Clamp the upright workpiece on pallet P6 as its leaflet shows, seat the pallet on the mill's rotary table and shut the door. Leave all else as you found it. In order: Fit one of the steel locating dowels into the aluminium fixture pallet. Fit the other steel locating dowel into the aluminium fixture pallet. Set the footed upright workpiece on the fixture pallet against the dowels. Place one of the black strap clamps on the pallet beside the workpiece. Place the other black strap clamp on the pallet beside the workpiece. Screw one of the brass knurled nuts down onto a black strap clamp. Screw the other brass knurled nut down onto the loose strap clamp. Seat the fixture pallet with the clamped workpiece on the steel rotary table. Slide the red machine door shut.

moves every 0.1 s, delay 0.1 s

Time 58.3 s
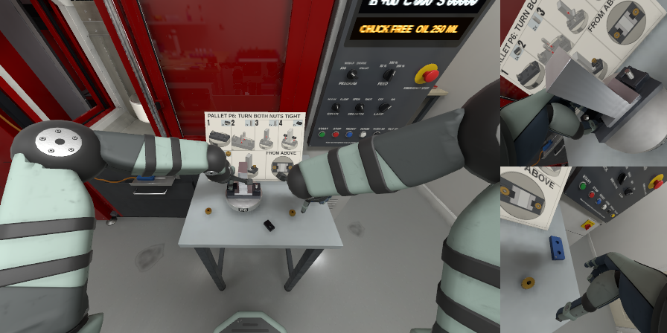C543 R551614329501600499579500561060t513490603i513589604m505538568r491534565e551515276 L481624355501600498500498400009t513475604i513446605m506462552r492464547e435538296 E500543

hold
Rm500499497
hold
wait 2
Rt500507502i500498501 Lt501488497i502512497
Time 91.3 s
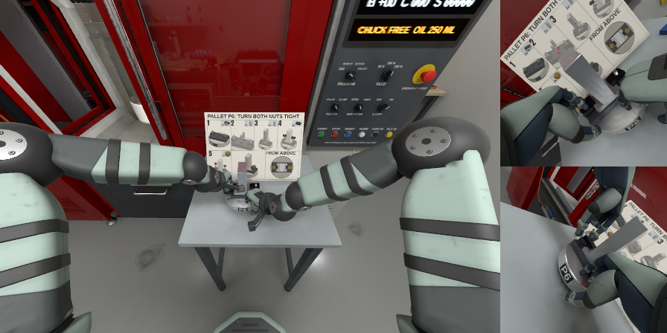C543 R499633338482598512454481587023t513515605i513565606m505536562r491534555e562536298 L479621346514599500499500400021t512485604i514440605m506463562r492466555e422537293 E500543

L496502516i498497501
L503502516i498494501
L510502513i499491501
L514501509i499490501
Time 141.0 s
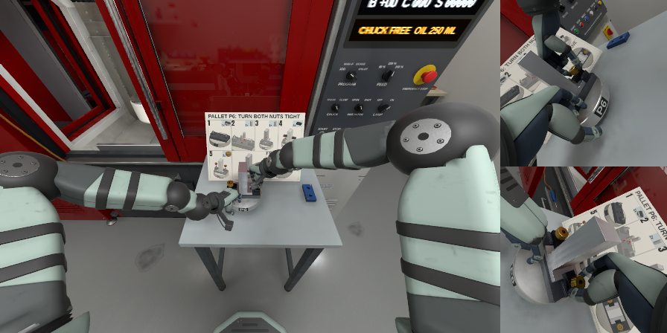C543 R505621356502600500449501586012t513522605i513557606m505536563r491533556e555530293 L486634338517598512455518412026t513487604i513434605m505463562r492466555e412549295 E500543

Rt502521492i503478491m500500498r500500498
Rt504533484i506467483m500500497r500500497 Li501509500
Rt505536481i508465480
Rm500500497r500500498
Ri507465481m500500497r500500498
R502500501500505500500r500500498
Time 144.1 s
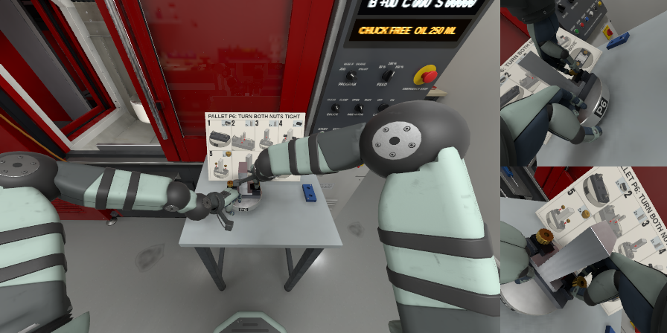C543 R505621356501600500487500599009t512525604i514555605m506537553r491536546e545529292 L486634338517598512455518413026t513487604i512435605m505463562r492466555e412549295 E500543

Rt499499500
Ri500500499
Rt500499500
Rt500495499i500504500m500500501r500500501
Rt501491499i499508500m500499505r500499504
Rt501493500i498508500m500498506r500498506 Li501509500
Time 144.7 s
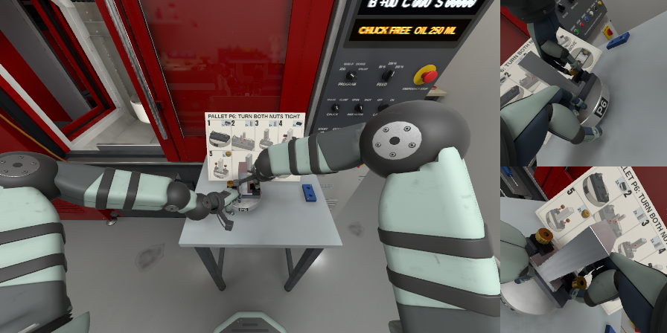C543 R505621356501600500487500599013t511522604i514558605m506537553r491536547e545529292 L486634338517598512455518412026t513487604i512435605m505463562r492466555e412549295 E500543

Rt502496501i499504500m500499506r500498506
Rt501500501i499499500m500500505r500499504
Rr500500503
Ri500498500r500500502
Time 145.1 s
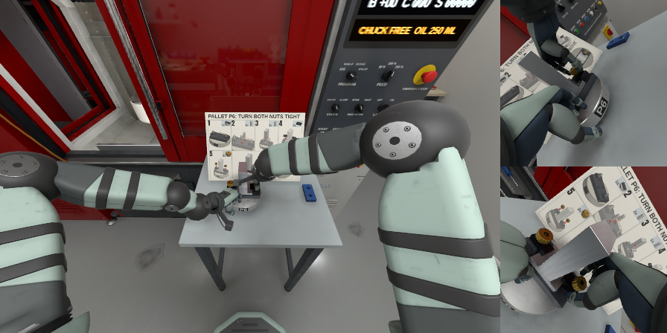C543 R505621356501600500487500599023t512515605i513565605m506536560r491534553e545529292 L486634338517598512455518412026t513487604i512434605m505463562r492466555e412549295 E500543

Rm500501501
Rt500501500
R502501501500498500500t500503500i500498500
R504501502499493499500t501508499i501493499
R505500502499490499500t500501500i500499500
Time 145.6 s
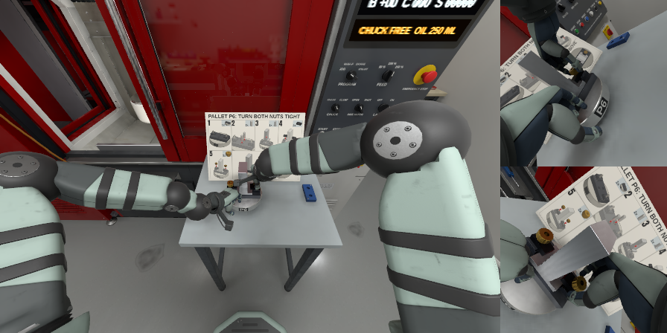C543 R505622356501600500485500599019t512517605i513562605m506537562r491534555e545529292 L486634338517598512455518412026t513487604i513434606m505463562r492466555e412549295 E500543

R504500502499491499500
R502500501500494499500 Li501509499
hold
hold
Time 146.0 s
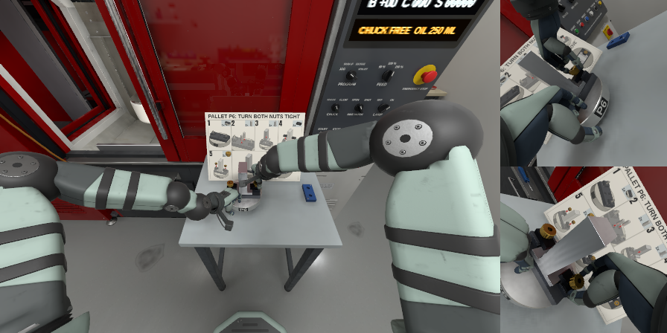C543 R506621357503600500474501597018t513518605i513561605m506537562r491534555e548529292 L486634338517598512455518412026t513487604i513435605m505463562r492466555e411549295 E500543

Rt500501500
R499500500t500504500i500496500
R498500499t500508500i500493500
Rt500506500i500490500
Rt500505500i500495500
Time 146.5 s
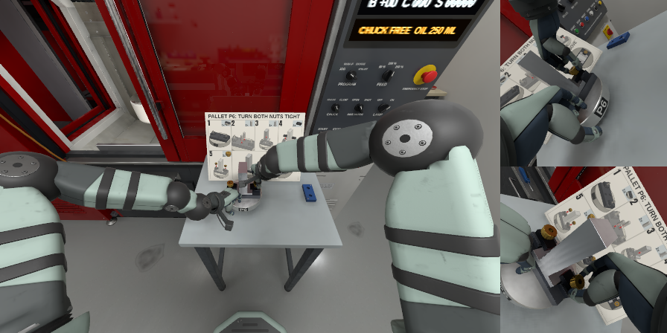C543 R506621356503600500474501597012t512522605i513557605m506537562r491534555e548528292 L486634338517598512455518412026t513487604i513435605m505463562r492466555e412549295 E500543

Rt501507498i501493498 Li501509500
Rt502522492i503480492m500500498r500500498
Rt504533484i506469484m500500497
Rt505535482i507467482r500500498
Rt506536482i507466482m500500497r500500498
R499500500500505500500t506535482r500500498
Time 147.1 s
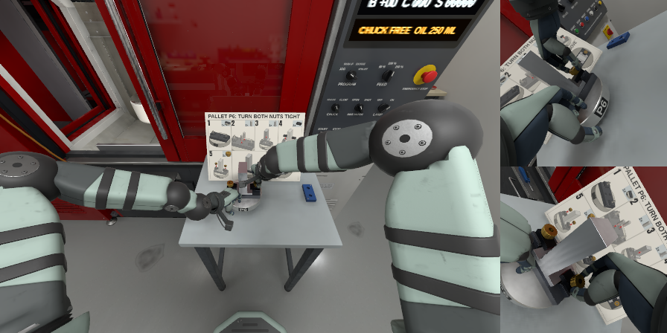C543 R506622356503600500474501597008t511525604i513555605m506537559r491534553e548528292 L486634338516598512455518412026t513487604i513435605m505463562r492466555e411549295 E500543

R499500500500510500500m500500497r500500498
R499500500500512500500t507535482r500500498
R499500500500512500500
Rm500500498r500501498
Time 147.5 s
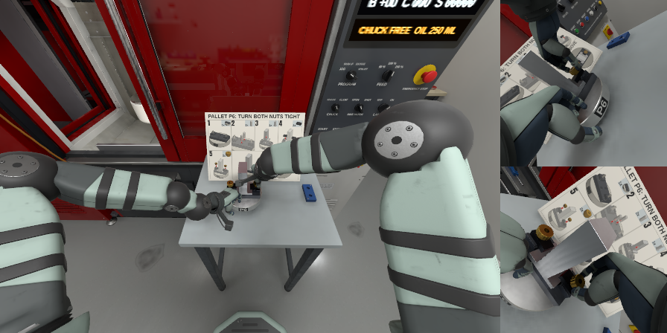C543 R506622356503600500485501599007t509526604i513555605m506537556r491534551e545529292 L486634338517598512455518412026t513487604i513435605m505463562r492466555e411549295 E500543

R500500500500503500500
Rt512535482m500500498r500501498
hold
R500500500500501500500m500501498r500501498
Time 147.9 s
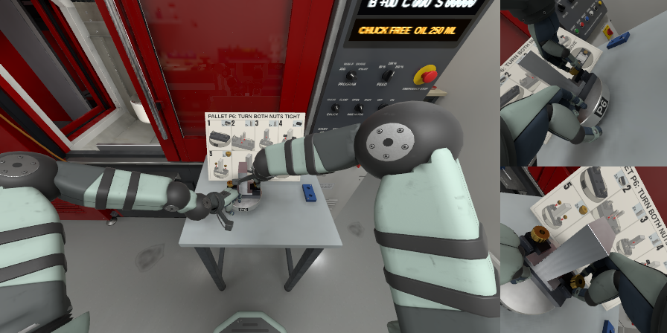C543 R506622356503600500492500600007t508526604i513554605m506537554r491535548e543529292 L486634338517598512455518412026t513487604i513435605m505463562r492466555e411549295 E500543

R500500500500504500500
R499500500500508500500
R499500500500511500500 Li501508500
R499500500500511500500t513535481
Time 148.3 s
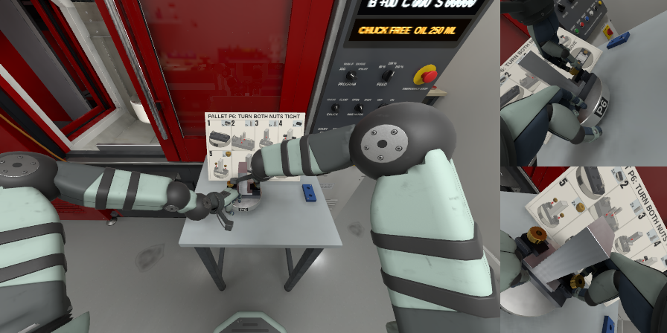C543 R506622356503600500499500600008t507526604i514554605m506538553r491536547e541529291 L486634338516598512455518412026t513487604i513435605m505463562r492466555e411549295 E500543

R500500500500507500500
hold
hold
R500500500500505500500t515535481i506467482
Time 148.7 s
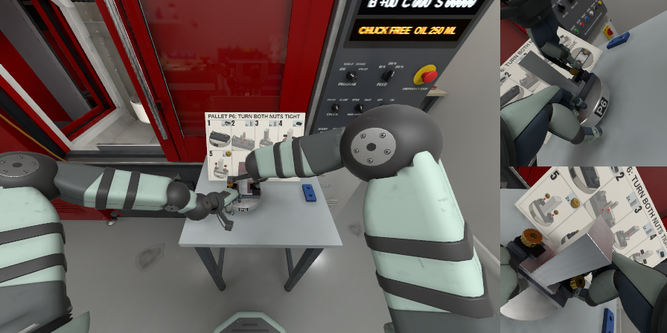C543 R506622356503600500507500600007t507526604i514554605m506538553r491536547e539530291 L486634338517598512455518412026t513487604i513434605m505463562r492466555e411549295 E500543

R500500500500510500500
R499500500500512500500
R499500500500511500500t516535481
R499500500500507500500
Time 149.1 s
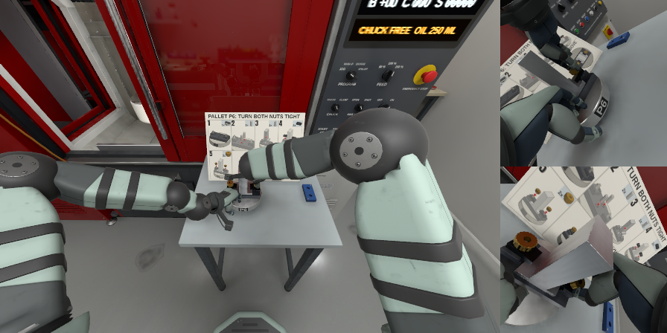C543 R506622356503600500520500598007t507526604i514554605m506538553r491536547e536530291 L486634338517598512455518412026t513487604i513434605m505463562r492466555e411549295 E500543

hold
Li500508500
Rt517535481i506468483
Rt514528488i504474489 L497513496t499502500i500506500
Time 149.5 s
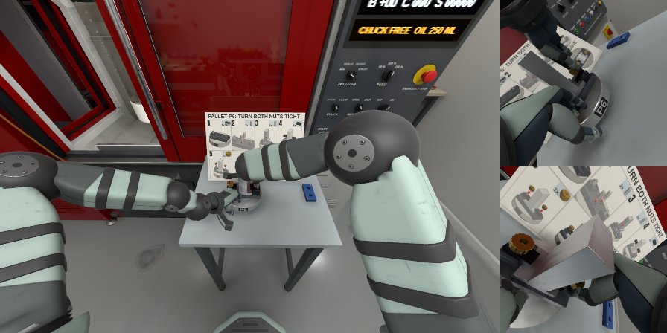C543 R506622356503600500523500597008t507526604i514554605m506538553r491536547e534531291 L486634338517598512455518412026t513487604i512434605m505463562r492466555e411549295 E500543

R499500501t505510497i501491497 L496500496t500505500i501502500
Rt499500500i501500500 L494486497t500509500i501498501
Rt499500500i501501500 L489474499t500511500i501493501
R500498499i500502500 L482469500498498499500t500512500i500485500
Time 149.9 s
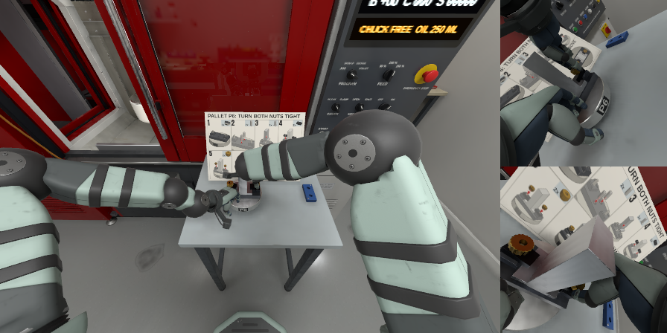C543 R506621356503600499523500597011t506522604i514554605m506538553r491536547e534531290 L484630336514599508455514412032t513493604i513434606m505463562r492466555e411546292 E500543

R502491498500500501500t502502499i500502500 L476472500496492495500t500512500i500484499
R504484499500500502500t502500499i500503500 L473476500494486490500t500511499i500485497
R507483499500498507500t504494499i500507500m500499503r500499502 L475482500493482487500t500508499i500490498
R510487498500497514500t505490500i499510500m500498506r500498505 L479488500492480486500
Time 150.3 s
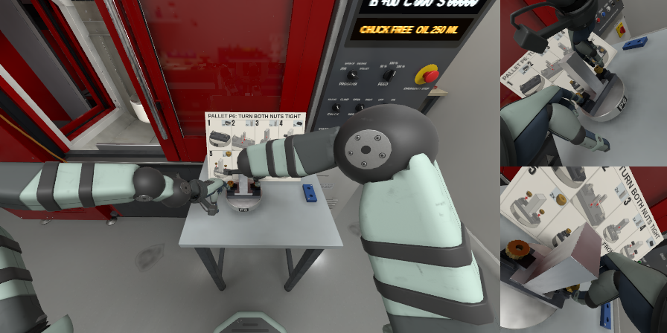C543 R507617356501600499523501597012t507522603i514557605m506538553r491536547e536529289 L474619337523597505469513406056t513507604i513415605m505463562r492466555e403541282 E500543

R513491498500496519500t504488501i499512500m500498506r500498506 L484492499491479485500
R514493498500495522500t503489501i499512500m499499506r500499505 L489494498491479485500
R515493497500495525500t502489500i500512500m499500504r500500504 L491496497492479485500e488509492
R514494497500495526500t501489500i500512500 L493498496492479485500
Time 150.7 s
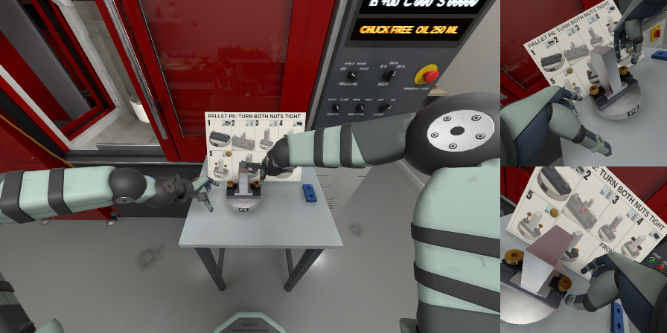C543 R510613355473596498516506599031t512509604i513572605m505536560r491534553e555526289 L468616337543590503500504400061t513510603i513411604m505463562r492466555e395543275 E500543

R512494497500494526500t501489500i500511500m500501502 L496500494491479485500
R511495498500494526500t501488500i500511499 L497500494491479485500
R510496499501494526500t500489499i500508498 L498501493492479485500
R507497499501494526500t500492499i500504499 L500501493492479485500
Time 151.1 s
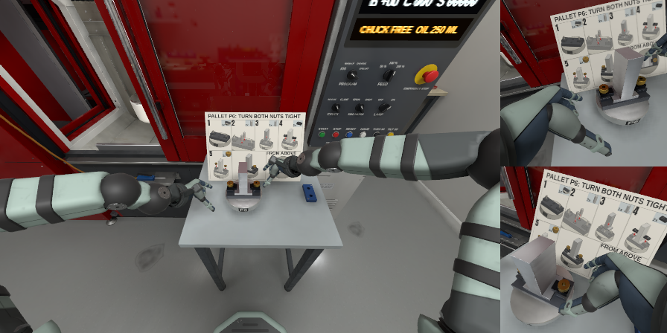C543 R513611355440580495505510599054t513495604i513587605m505537562r491534555e581533288 L466615335560580509529489405061t513510603i513411604m505463562r492466555e392545273 E500543

R503497500500494527500 L501502492491479485500
R500497501500494527500 L502502492491479485500
R496499502500494527500 L502503491491479484500
R492500503501495526500 L503503492492479484500
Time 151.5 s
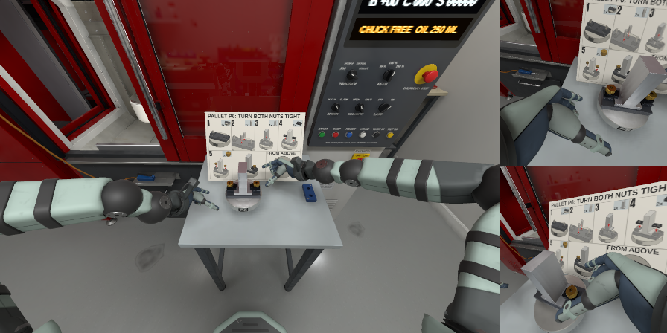C543 R513609355415552489493509599061t513489603i513589604m505537562r491534555e597548288 L467616332571567520552469420061t513510603i513411604m505463562r492466555e392545274 E500543

R488501503501495524500 L503503491492479485500
R487502504500495522500 L504503491491479485500
R487502503500495520500 L505504492491479485500
R489502502500496517500 L505504493491479485500e513497512
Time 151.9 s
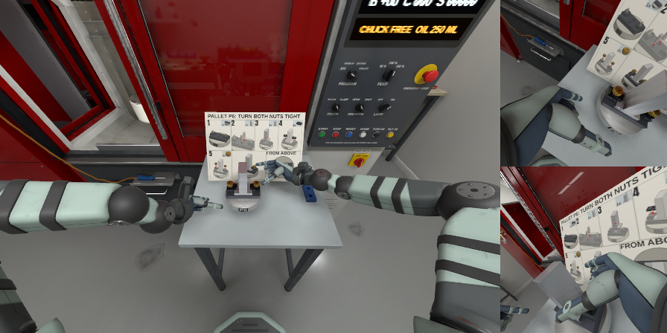C543 R508608357404521482483505598061t513489603i513589604m505537562r491534555e599564292 L469617330577553536563448443061t513510603i513411604m505463562r492466555e396542276 E500543

R491501501500498513500 L505504493492479485500e513497512
R493500501500498510500 L506504494492479484500
R495500500501499507500 L506506494491479484500
R497500499500499504500 L507506496491479485500
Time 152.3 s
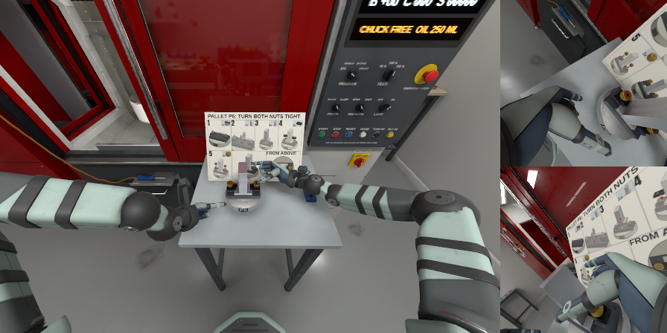C543 R505608358402504478478502598061t513489603i513589604m505537562r491534555e596575296 L471618328574542553562428470061t513510603i513411604m505463562r492466555e402540281 E500543

L507506497491478485500
R500499499 L508506499492478485500
L509508500492479484500
L510509502492479485500
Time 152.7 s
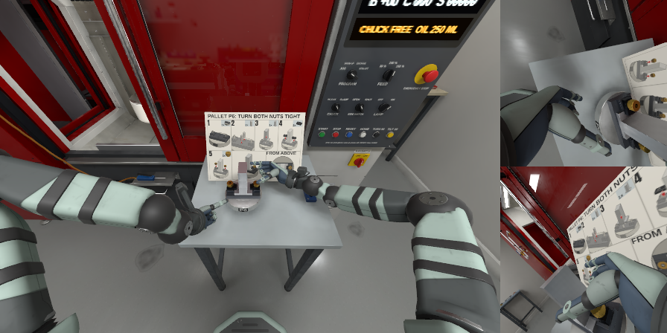C543 R504608358402502478478501598061t513489603i513589604m505537562r491534555e595577297 L474621328563534570550414497061t513510603i513411604m505463562r492466555e410538286 E500543

L509509504492480486500
L509509505492482487500
L508508505494484488500
L507507503495487490500
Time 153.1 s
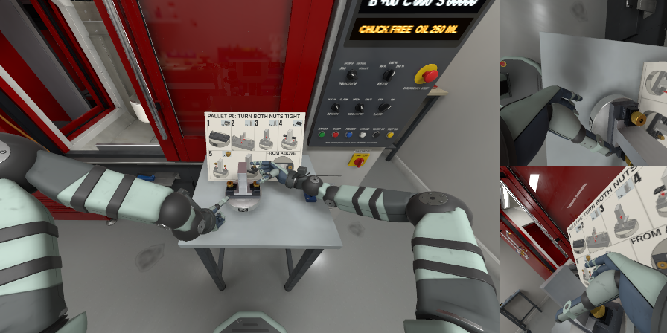C544 R504608358402502478478501598061t513489603i513589604m505537562r491534555e595577296 L477625331549531581530406518061t513510603i513411604m505463562r492466555e416539291 E500543

L505505502496490492500
L504504501497492494500
L502502501498494496500e500507504
L501501500499497498500
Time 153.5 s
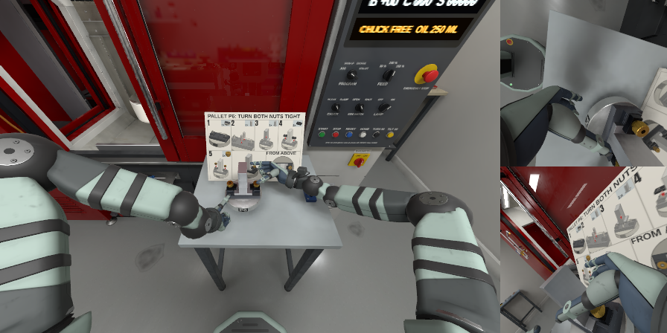C543 R504608358402502478478501598061t513489603i513589604m505537562r491534555e595577296 L479627332540531586516405526061t513510603i513411604m505463562r492466555e419541293 E500543

hold
hold
L500499499
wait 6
R499499497
R499498497
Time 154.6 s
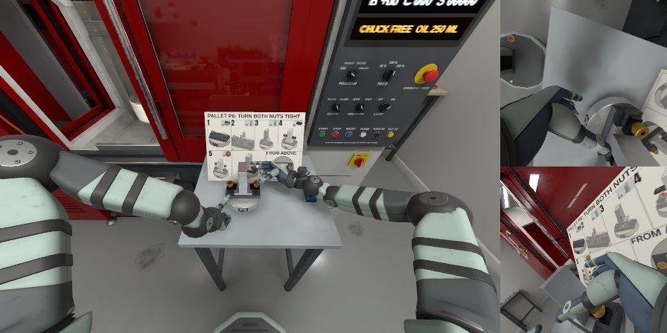C543 R504608358402502478478501598061t513489603i513589604m505537562r491534555e595577296 L479627332539531587515405527061t513510603i513411604m505463562r492466555e419542294 E500543

hold
hold
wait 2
Li501500500m499500510r500501505
Li503500500m498489529r499500521
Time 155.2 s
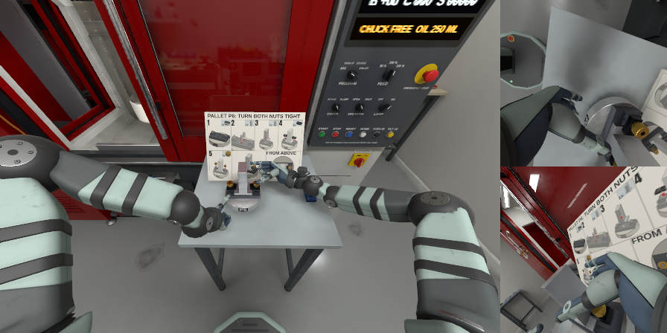C544 R504608357402502478478501598061t513489603i513589604m505537562r491534555e595576296 L479627332539531587515405527061t513510603i513411604m505463563r492466555e419542294 E500543

Li504499500m498463540r498478542
Li504498500m499451532r497448541
Lm500458514r499448525
Lm500479501r500467506
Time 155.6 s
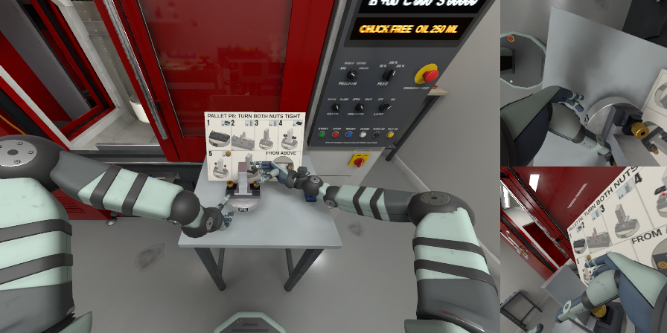C543 R504608357402502478478501598061t513489603i513589604m505537562r491534555e595576296 L479627332539531587515405527079t513510603i517412604m503425606r489436602e419542294 E500543

Lm500491499r500486499
Lr500493499
hold
Ri501500500m500500510r500499505
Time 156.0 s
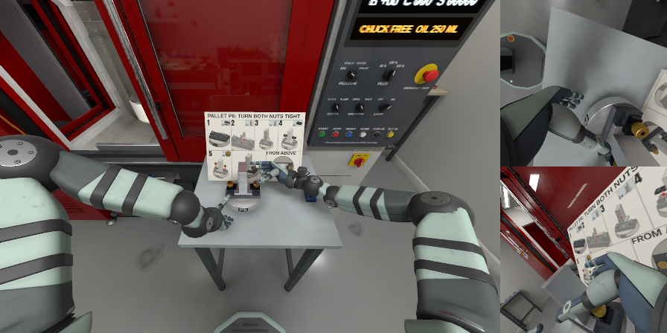C543 R504608357402502478478501598061t513489603i513589604m505537562r491534555e595576296 L479627332539531587515405527081t513510603i518411604m503411605r490412603e419542294 E500543

Ri503500500m499511529r500500521
Ri504501500m498537540r498522542
Ri504501500m499549532r498546542
Rm499542514r498554525
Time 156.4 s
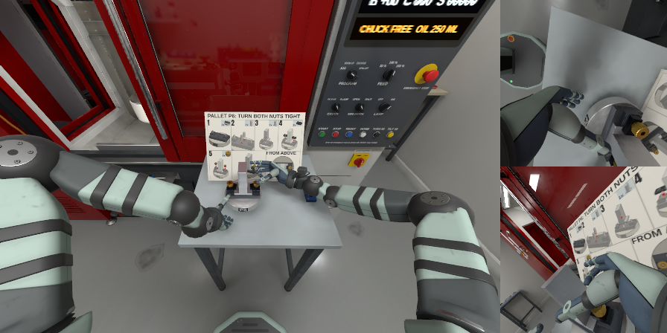C543 R504608357402502478478501598071t513489603i516589604m504556599r490541588e595576296 L479627332539531587515405527081t513510603i518411604m503410605r490411602e419542294 E500543

Rm500521501r500534506
Rm500509499r500516498
Rr500507499
R498500498501501500500t500503501i500496501m500498500r500501499 L500501500500500499500
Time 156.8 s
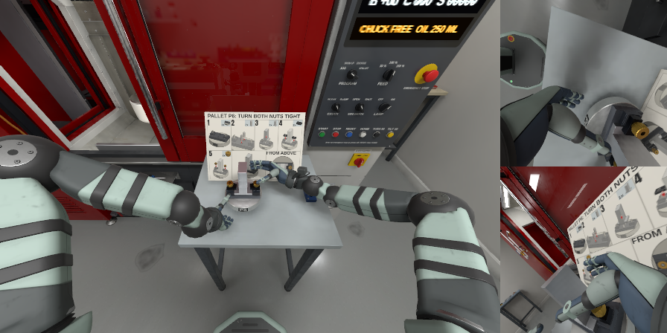C544 R504608357402502478478501598080t513489603i518589604m503588605r489586602e595576296 L479627332539531587515405527081t513510603i518411604m503410605r490411602e419542294 E500543

R494501497501502501500t500505502i500494502r500499500 L501502503501500499500
R489502496501503501500t500517504i499488503m500493501 L502503505502500499500
R485501496t500501500i500499500m500499500 L503504506502501499500
R483501496501502500500 L503504505501501498500
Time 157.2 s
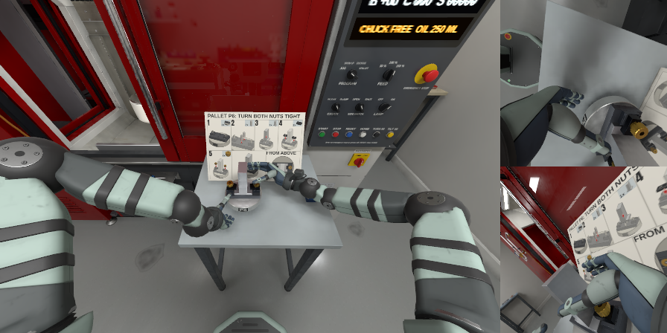C543 R501609357402501481481500598071t513498606i517581607m503584605r489586602e594577297 L480628334540529587514404526081t513510603i518411604m503410605r490411602e419543295 E500543

R481501495501501500500 L502504505502501498500
R480500495 L502503505502500498500
R481499495t500499500i500501500 L502503504
R484499496 L502503503501501499500
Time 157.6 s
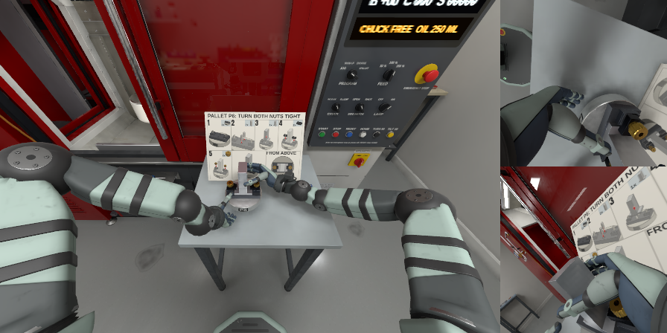C544 R493609355402501482482499598079t513493604i518585605m503585605r489586602e591578299 L481630337541527587511404524081t513510603i518411604m503410605r490411602e418546296 E500543

R486500496 L502502503
R489500497 L501501502501500499500
R492499498 L501501501501500499500
R496499498
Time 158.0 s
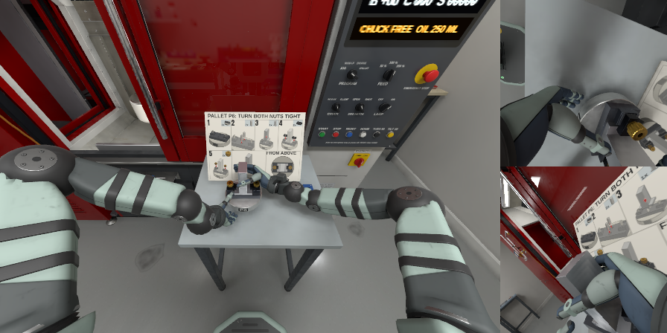C544 R488609354402501482482499598080t513493604i518586605m503585605r489586602e587578301 L482631338542525587511403523081t513510603i518411604m503410605r490411602e418548297 E500543

hold
hold
R499499499t500501500
hold
Rm500496500r500497500 L501499501
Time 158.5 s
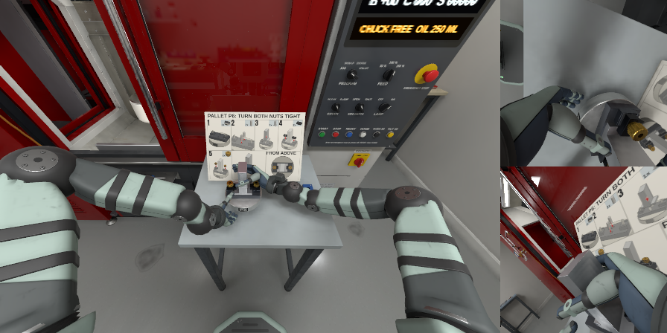C544 R487609354402501482482499598080t513493604i518586605m503585605r489586602e586578301 L482631338542525587510403522081t513510603i518411604m503410605r490411602e417549297 E500543

Rm500495500r500495500 L502499503
Rm500494500r500495500 L503499504501501500500
Rm500495500r500495500 L503499504
Rm500495500r500495500 L503499504
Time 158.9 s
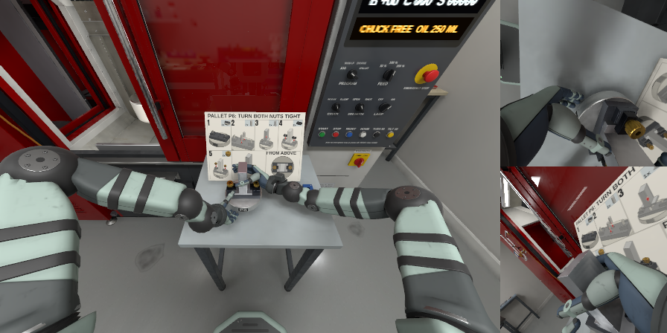C544 R487609354402501482482499598076t513494604i518586605m503580605r489581602e586578301 L483631340543524587510403522081t513510603i518411604m503410605r490411602e418549297 E500543

Rm500495500r500495500 L503500504
Rm500495500r500495500 L502500504
R500499499m500495500r500495500 L502499504
Rm500495500r500495500 L502499504
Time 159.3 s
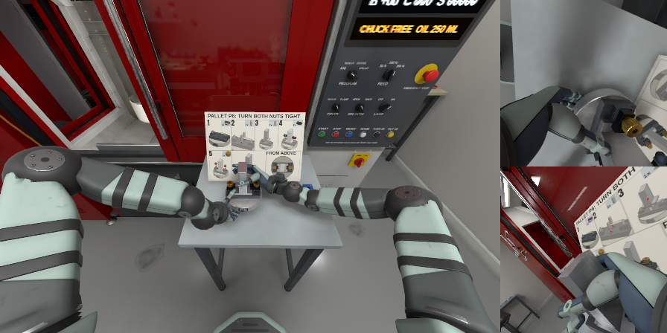C544 R487609354402501482482499598074t513493604i518586605m503574605r489575602e586578301 L484631342543524587511403522081t513510603i518410604m503410605r490410602e419549298 E500543

Rm500495500r500495500 L502499503
Rm500495500r500495500 L502499503i499502501
Rm500495500r500495500 L502499503i499503501
Rm500495500r500495500 Li499504501
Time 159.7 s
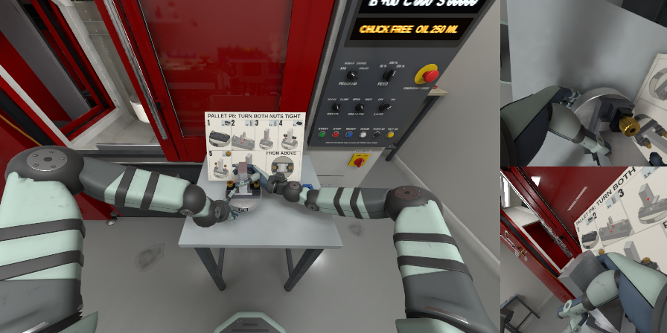C543 R487609354402501482482499598071t513493604i518586605m503568605r490569602e586578302 L485631343543525587511403522081t513510603i518408603m503410605r490410602e419549298 E500543

Rm500495500r500495500 Li499505502
Rm500495500r500495500 L502498502
Rm500495500r500495500
Rm500495500r500501500 L502497502i500505502
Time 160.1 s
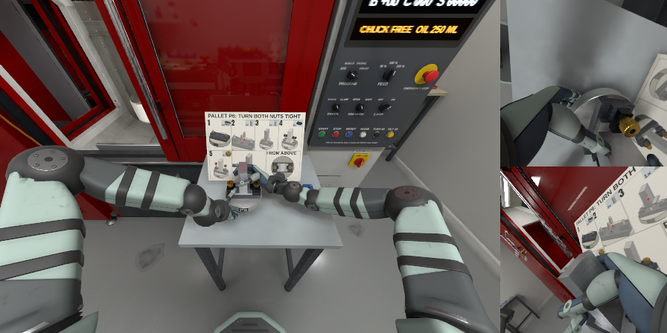C543 R487609354402502482482499598068t513493604i518586605m504562605r489564602e587578302 L485632344543525587511403523081t513510603i518409603m503411605r490410602e420549298 E500543

Rm500495500 Li500506502
Rt500502500i500499500m500501500r500504500 L502497501m501499500
Rt500520502i500489502m500496498 Li500507502
Rt501539499i499479502m500491496r500501500 L502497501
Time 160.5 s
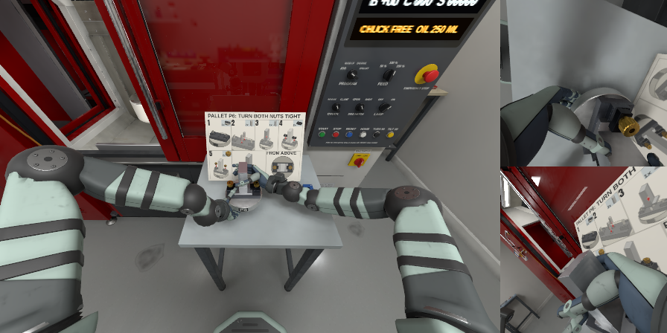C543 R487609354402502482482499598065t513495604i518585605m504560605r489566602e586578302 L485631343543525587511403523081t513510603i518408603m503410605r490409602e420549298 E500543

Rt503549492i499472501m500487495r500495499 L502496501501500500500i499508503
Rt502540492m500486495r500494499
Rt502533493m501484494r500497500 Li499509503
Rt501530494i500481500m501485495r500503500 Li499510503
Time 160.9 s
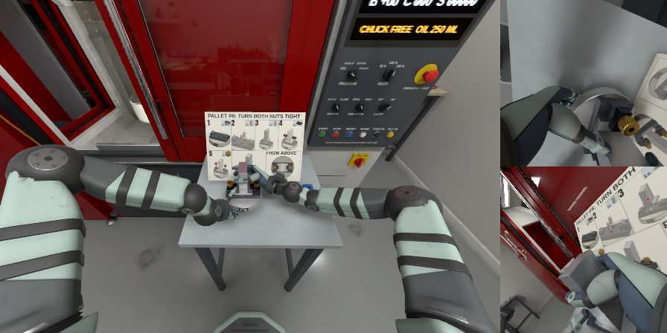C543 R487609354402501482482499598038t514514605i517573607m503557603r489565602e586578302 L485631344542525587511403523081t513510603i518408603m504410605r490409602e420549298 E500543

Li500511503
Rr500501500 Lr500502501
Rt501530494i499482500m500487496r500495500 L501496501i500511503m499501500
hold
Rt501531494r500498500 Li499512503
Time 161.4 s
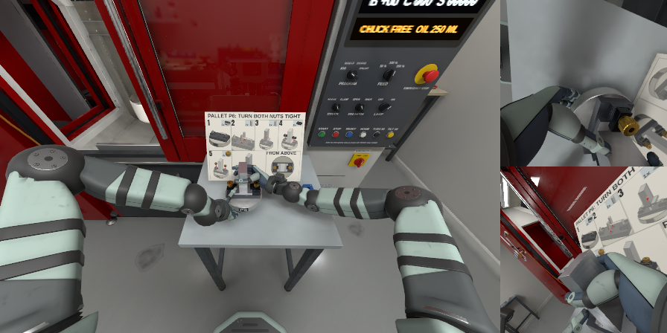C543 R487609354402501483483499598039t513514605i517573607m504557604r489566602e586578302 L485631344542525587511403523081t513510603i518409603m504410605r489409602e420549298 E500543

R501499499i500481499m500486495r500503500
Lr500502500
Li500512503
Ri500484500m501487496r500496500 Li500514504r500502500
Rt501531494r501494499 Li500515504r500502501
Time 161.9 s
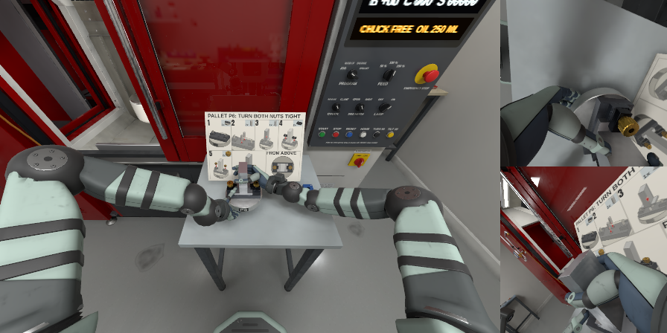C544 R487609354402501483483499598038t513513605i517571607m503557604r489567602e587578301 L485631344542525587511403523081t513510603i517410603m503410605r489410602e420549298 E500543

Rr500496500 Li500516504
R501497499i500482500r500503500 L502493501
R501495499 L502491501
R500491499 L502487501i501515504r501502500
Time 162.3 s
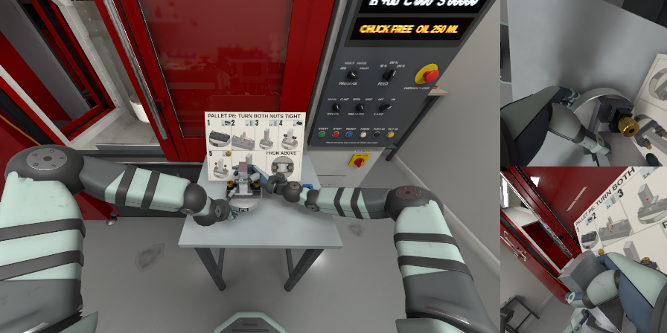C544 R487609354402501483483500598039t513513605i518573607m504557604r489566602e587578301 L485631343542526587511403523081t513510603i517410604m503410605r489410602e420549298 E500543

R500486498i500482500r500496500 L502483500m501501501
R499480496r500494499 L502478500
R498474494e503489498 L502474499
R499470493503501500500r500503500e504486497 L503471499502502499500r500505502
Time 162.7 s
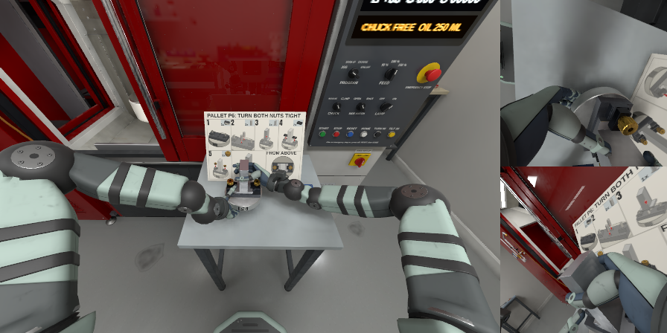C544 R488606353402501483483501598039t512514605i517573607m504557604r489564602e588576299 L484627342542526587512404524081t513510603i519407603m504408605r490408601e419546294 E500543

R502468494502504499500e506485496 L505471499502504499500i499518504m500503500
R504469495502506498500 L507472502502506498500m499504500r500506502
R506472496503507498500m500487496r500495500 L508475503502507498500
R508475496503508498500 L509476503502509498500r500505501
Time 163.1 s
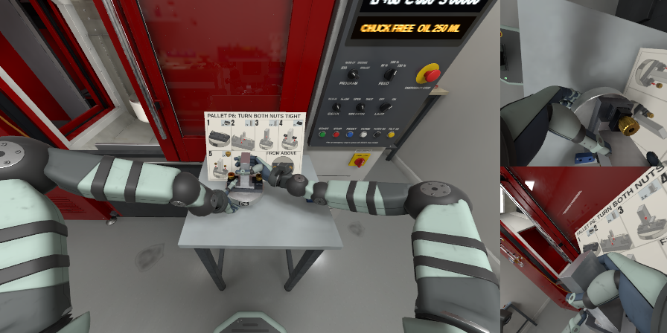C544 R490597354401501489489502599039t512514605i517573607m504558604r489567602e591571297 L486619343548526584512403522081t513510603i518409603m504410605r490409602e417541292 E500543

R508474496503509498500 L509475503502510498500
R508473496503510498500i500482500r500503500 L510474504503510498500i499516504m500503500r500505501
R508473495503510498500 L509474503503510498500
R508474495503509498500 L510475503502510498500
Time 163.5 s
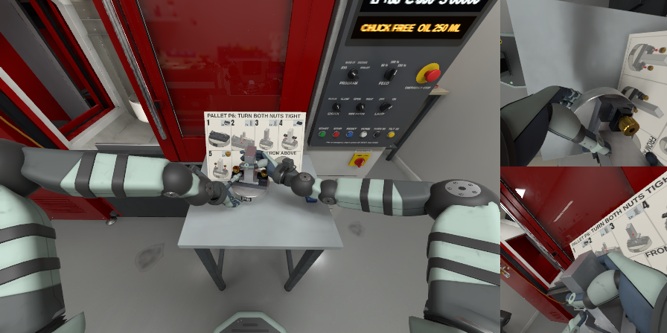C544 R494590354400502503503501600039t512514605i517573607m503558604r489566602e595566294 L489613344559525577514403520081t513510603i518409603m503410605r490410602e413540288 E500543

R507475496503508498500t503531494r501496500 L509476503502509498500i499516504
R506477496503507498500r501494499 L509477503502508498500r500505501
R505479496503507498500 L508479503502507498500
R504479496503506498500r500503500 L508480502502506498500
